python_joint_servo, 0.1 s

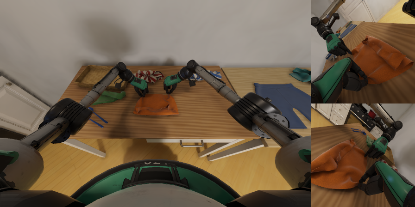R joints 56 20 -53 50 91 -71 -78, 555 -83 855, -1 8 -100, 0 100 8, 0, tips 14 36 125, 18 48 125, 6 45 63, -10 43 56, -22 42 51. L joints 51 14 -39 47 76 -80 -86, 542 84 839, -1 -5 -100, 12 99 -5, 0, tips 15 -37 125, 17 -52 126, 6 -44 74, -10 -40 66, -21 -39 59. Torso joints 330. Base. Head 0 52. Camera 95 0 1376, 58 0 -82, 0 -100 0
right.servo_j([0.977, 0.346, -0.925, 0.873, 1.590, -1.245, -1.366])
right.gripper.move(0.000)
right.move_thumb(0.014, 0.036, 0.125)
right.move_index(0.018, 0.048, 0.125)
right.move_middle(0.006, 0.045, 0.063)
right.move_ring(-0.010, 0.043, 0.056)
right.move_little(-0.022, 0.042, 0.051)
left.servo_j([0.893, 0.239, -0.676, 0.825, 1.332, -1.401, -1.493])
left.gripper.move(0.000)
left.move_thumb(0.015, -0.037, 0.125)
left.move_index(0.017, -0.052, 0.126)
left.move_middle(0.006, -0.044, 0.074)
left.move_ring(-0.010, -0.040, 0.066)
left.move_little(-0.021, -0.039, 0.059)
torso.move(0.330)
base.move(0.000, 0.000, 0.000)
head.move(-0.001, 0.906)

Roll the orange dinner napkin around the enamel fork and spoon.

right.servo_j([0.976, 0.347, -0.925, 0.874, 1.590, -1.245, -1.365])
right.move_thumb(0.016, 0.057, 0.117)
right.move_index(0.020, 0.030, 0.116)
right.move_middle(0.006, 0.044, 0.063)
right.move_ring(-0.010, 0.042, 0.056)
right.move_little(-0.021, 0.042, 0.051)
left.servo_j([0.889, 0.256, -0.671, 0.864, 1.334, -1.417, -1.470])
left.move_thumb(0.015, -0.044, 0.125)
left.move_index(0.017, -0.051, 0.125)
left.move_ring(-0.010, -0.041, 0.066)
head.move(0.000, 0.905)
